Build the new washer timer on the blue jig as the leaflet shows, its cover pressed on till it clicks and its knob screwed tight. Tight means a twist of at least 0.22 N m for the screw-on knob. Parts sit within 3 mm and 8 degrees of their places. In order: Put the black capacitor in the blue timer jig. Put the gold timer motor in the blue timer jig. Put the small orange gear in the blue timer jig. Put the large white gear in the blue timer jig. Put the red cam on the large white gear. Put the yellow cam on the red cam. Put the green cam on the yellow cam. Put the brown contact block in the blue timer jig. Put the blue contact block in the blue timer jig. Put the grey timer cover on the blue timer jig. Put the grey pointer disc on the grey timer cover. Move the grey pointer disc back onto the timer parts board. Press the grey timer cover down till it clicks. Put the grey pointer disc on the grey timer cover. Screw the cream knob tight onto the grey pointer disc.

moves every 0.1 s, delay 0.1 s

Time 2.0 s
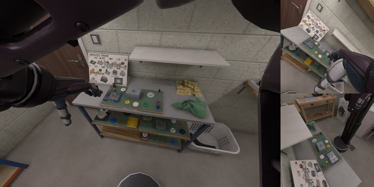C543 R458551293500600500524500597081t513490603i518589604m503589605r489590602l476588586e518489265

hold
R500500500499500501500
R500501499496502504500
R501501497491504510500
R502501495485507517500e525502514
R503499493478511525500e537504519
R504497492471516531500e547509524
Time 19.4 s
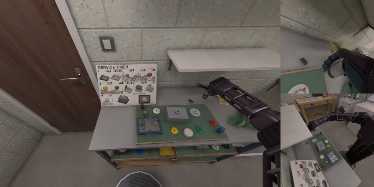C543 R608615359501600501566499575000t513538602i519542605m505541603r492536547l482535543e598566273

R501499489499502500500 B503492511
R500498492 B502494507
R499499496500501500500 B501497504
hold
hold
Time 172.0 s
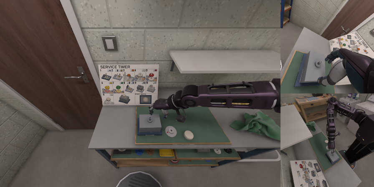C543 R521604319500600501412500548052t513507604i520572606m505572605r492534555l482533549e593532277

R546526489499513500500e532531465
R540537490499511500500e525534471
R531543492500509500500
R521543495500506499500
R512539497500504499500
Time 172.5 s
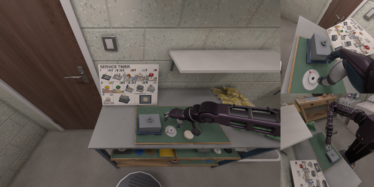C543 R541616314499600500423499563052t513507604i520572606m505572605r492534555l482533550e606545262

R505529498
R501518499
R499508500
hold
hold
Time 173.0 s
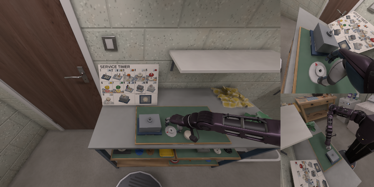C543 R544629314500600500425500566052t513507604i520572606m505572605r492534555l482533550e607552262

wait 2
R498503500t500501500
R498508501t500508500i499497500m500496500r500500499l501500499
R497514501t500501500i499500500m500499500r500501500l501500500
R498516501t500510499i499495499m500495499r500500499l500500499
R498514500t500497500i500500499m500501500r500500501l500500501
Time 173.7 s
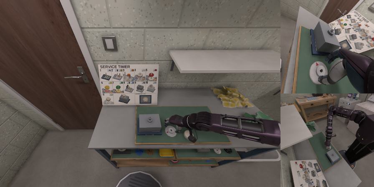C543 R544631314500600500425500566046t513511604i520570606m505570605r492534555l482533550e607554263

R499508500i501500500m500501500
hold
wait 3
R499501499
hold
hold
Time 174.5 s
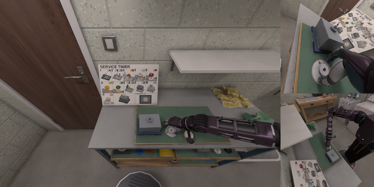C543 R544635314500600500425500566049t512509604i520570605m505570605r492534556l482533550e606557264

Rt500505500i500495500m500495500
hold
Rt500505500i499495500m500498500
Rt500505500i499495500m500501500
Ri499500500m500501500
Rt500504500i500501500
R499501500t500504500
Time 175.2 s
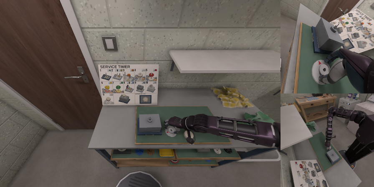C543 R544635314500600500425500566041t512513605i520564605m505569605r492534556l482533550e606557264

Rt500504500
Rt500505500
Rt500502500
Rt501509498i500495499m500496499r500500499l500500499
R499502500t502518496i499491499m500491498r500500497l500500498
R499503500t502525493i499488498m500487497l501500498
R499503500t502520494m500491498l501500498
Rt502520494i499488498m500493499r500500498l501501498
Ri499487497r500500498
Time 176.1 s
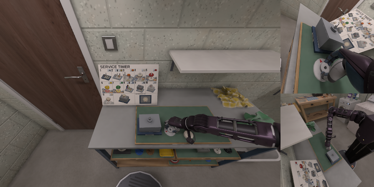C543 R544636314500600500425500566026t512522603i519561605m505561603r492534553l482533549e606557264

Rt503520494m499493499r500500498l500500498
Rr500500498l500500498
R499500500
R499495500t503521493r500500498l500500498
R498485500
R498472500
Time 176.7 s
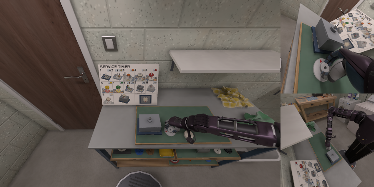C543 R544635314500600500425500566025t512523604i520560605m505560604r492534550l482533545e606557263

R497461500500498500500r500501498l500501499e504480492
R495454501500495500500
R488452502500488500500
R480453505500479499500
R470458507500469499500
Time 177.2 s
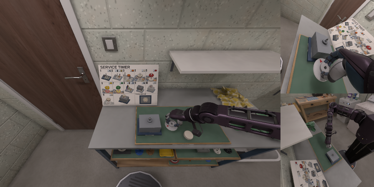C543 R541616315500600500419500558025t512523604i520560605m505560604r492534548l482534543e607548261

R462468510499459500500r499501499l500501499
R456479510499453500500
R453489511499450501500
R456496510500452501500
R462499508500459501500e457512540
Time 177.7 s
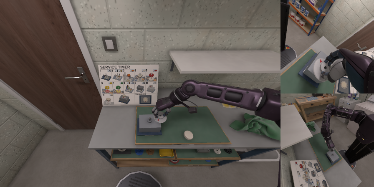C543 R523604319501600500400501492025t512523604i520560605m505560604r491535547l482535543e595546278

R472501505500469500500e463506530
R481503503500480500500e474502519
R489506501501489500500e484502511
R495508500e493503505
R499508499e499504501
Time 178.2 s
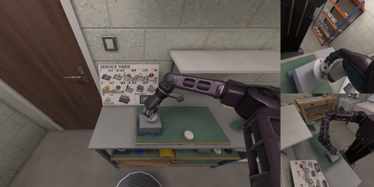C543 R513605322500600500412500453025t512523604i520560605m505560604r491535547l482535543e580549291

R500505499e499502501
R499504499
hold
hold
hold
R498500499501498500500
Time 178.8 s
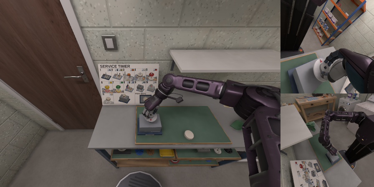C543 R513607322500600500412500453025t512523604i520560605m505560604r491535547l482535543e580549292

R497502497502495500500
R497504497502494500500
R498506497
R498506499
R499506500
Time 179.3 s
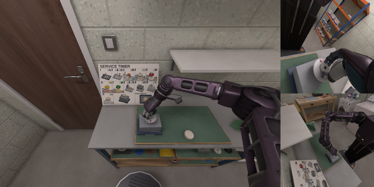C543 R513608321500600502414501448025t512523604i520560605m505560604r491535547l482535543e579550292

R499506500
R499506500
R498506499
R498506499
R499506499t504520493i498487497m501493497r500501500
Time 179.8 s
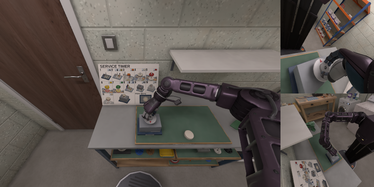C543 R513611321500600502414501448025t512523604i520560605m505560604r491535547l482535543e579552292

R499506500
R499506500
R499504499
R499502499
hold
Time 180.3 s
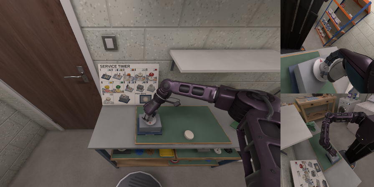C543 R513614321500600502414501448025t514523604i519561605m506560604r491536547l482535543e579554293

hold
R499500499t501512497i499492498m500496499
Rt500502500i500499500m500499500
R499499499t500498500i500502500m500502500
Rt500497500i500504500m500504500
Rt500490500i500508500m500508500r500499501l500499501
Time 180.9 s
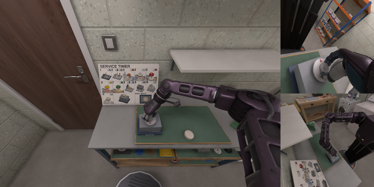C543 R513614321500600502414501448027t514521604i519562605m506560604r491536547l482535543e579554292

R499499500t500483500i500513500m500515501
R499494500t499486500m500509501r500498505l501498504
R499487499t499492500i500505500m500505501r500499504l500499503
R504480497500502500500l501499505e506486496
R513477495500503500500r500500502e513484491
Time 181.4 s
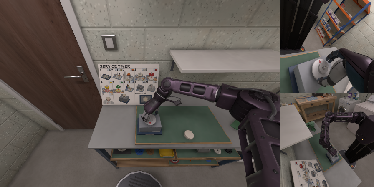C543 R513611321500600502414501448056t513505604i519575605m506573605r491534551l482533546e579553292

R528483492500506500500l501500503e526487481
R542491489499510500500r500500502e536495472
R558497485499513500500l500500501e545497460
R568501482499515500500r500500502e547500452
R572506481499516500500e546503444
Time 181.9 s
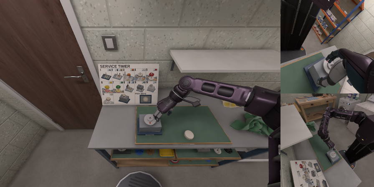C543 R531605317500600502408501461057t513505604i519574605m506573605r491534554l482533550e592548282

R571513481498517500500e539508444
R564525483498515500500r500500501e529513452
R554536486499512499500
R538543490499509499500
R524542494500506499500
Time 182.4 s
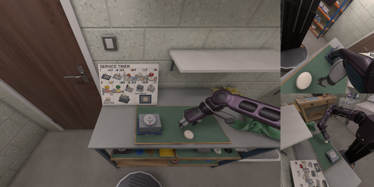C543 R560614310499600500401499483057t513505604i519574605m506573605r491534555l482533550e608553259

R511533497
R503522498
R499510499
hold
R499500500
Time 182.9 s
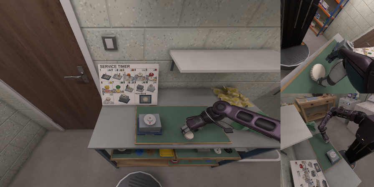C543 R566628308500600500401500488057t513505604i519574605m506573605r491534555l482533550e609559256

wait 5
R499499501
hold
hold
hold
R499500499t500495500i500505500m500506500
hold
